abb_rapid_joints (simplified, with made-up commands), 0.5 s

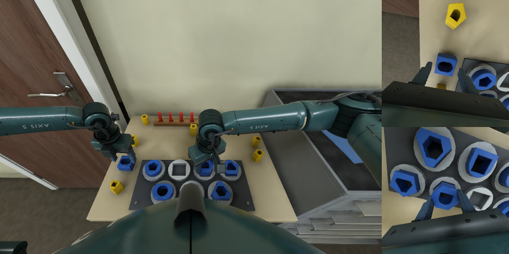R joints 82 25 -100 112 -102 80 -121, 366 -50 49, 0 0 -100, -49 87 0, 54. L joints 95 57 -115 116 -97 70 54, 393 247 50, 0 -1 -100, -9 -100 1, 63. Torso joints 381. Base. Head 0 46. Camera 110 0 510, 70 0 -72, 0 -100 0
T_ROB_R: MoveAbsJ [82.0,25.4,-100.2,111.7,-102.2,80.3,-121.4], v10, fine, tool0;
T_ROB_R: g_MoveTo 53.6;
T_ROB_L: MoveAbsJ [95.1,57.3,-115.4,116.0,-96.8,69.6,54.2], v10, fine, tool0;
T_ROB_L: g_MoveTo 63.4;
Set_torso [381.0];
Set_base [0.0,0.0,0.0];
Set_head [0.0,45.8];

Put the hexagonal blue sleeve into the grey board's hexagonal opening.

T_ROB_R: MoveAbsJ [81.3,25.3,-100.8,111.3,-103.1,79.6,-121.5], v20, fine, tool0;
T_ROB_R: g_MoveTo 43.7;
Set_base [-0.2,-0.2,0.0];
